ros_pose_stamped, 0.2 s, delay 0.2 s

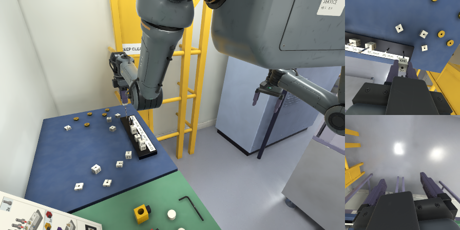R 300 -341 160, 0 0 -100, -87 -50 0, 94. L 548 357 153, 0 0 -100, 97 23 0, 23. Base. Camera -308 348 538, 83 -26 -50, -28 -96 3
right_pose: {position: {x: 0.3002, y: -0.3406, z: 0.1600}, orientation: {x: -0.866, y: 0.500, z: 0.000, w: 0.000}}
right_gripper: {position: 0.0940}
left_pose: {position: {x: 0.5483, y: 0.3569, z: 0.1533}, orientation: {x: -0.621, y: -0.784, z: 0.001, w: 0.001}}
left_gripper: {position: 0.0232}
base: {forward: 0.0000, left: 0.0000, turn_left: 0.000}

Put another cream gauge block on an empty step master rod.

right_pose: {position: {x: 0.3001, y: -0.3405, z: 0.1600}, orientation: {x: -0.866, y: 0.500, z: 0.000, w: 0.001}}
left_pose: {position: {x: 0.5523, y: 0.3555, z: 0.1468}, orientation: {x: -0.629, y: -0.777, z: 0.001, w: 0.001}}
left_gripper: {position: 0.0003}
base: {forward: 0.0000, left: 0.0001, turn_left: 0.000}
